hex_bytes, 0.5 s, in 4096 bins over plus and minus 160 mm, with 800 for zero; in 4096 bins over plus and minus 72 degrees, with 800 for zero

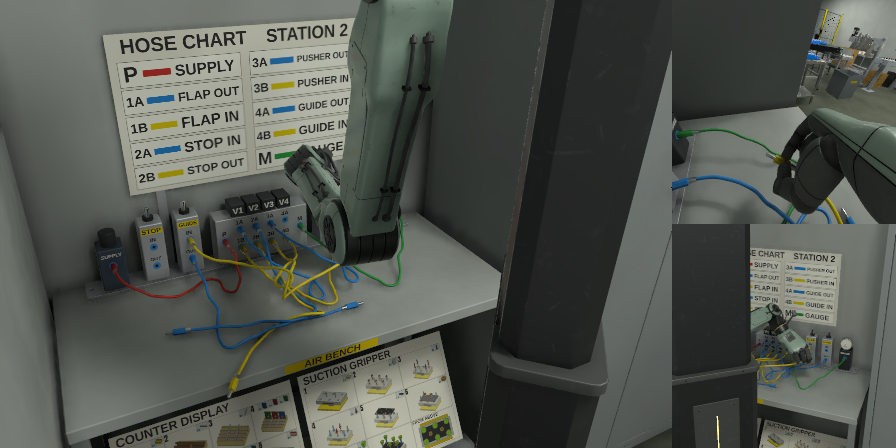R 87 636 1171, 10 91 41, 97 1 -26, 0, tips 22 44 128, 24 67 131, 8 54 75, -14 52 67. Base. Camera 733, 0 46 89, 100 0 0

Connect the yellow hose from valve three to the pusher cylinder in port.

BE171DA0D95576B496FFF800800800800800800800800800800800800800800800
